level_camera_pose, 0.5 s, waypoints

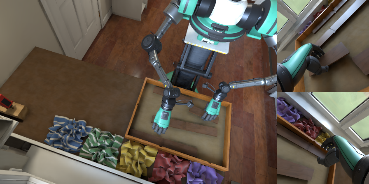R 193 882 267, 0 100 0, -28 0 -96, 40, tips 15 19 124, 21 74 125, 4 74 125, -12 75 122, -28 77 109. L 504 1003 394, 0 100 0, 38 0 92, 44, tips 15 -18 124, 22 -77 125, 4 -77 125, -12 -74 121, -27 -73 109. Base. Camera 1764, 6 88 47, 100 -7 0
R548721317500600500472500404040t500500500i500500500m500500500r500500500l500500500 L626751349500600500538500592044t500500500i500500500m500500500r500500500l500500500 B500500500

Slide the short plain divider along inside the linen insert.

L618751349500600500536500593030t501474494i500515497m500508498r500501501
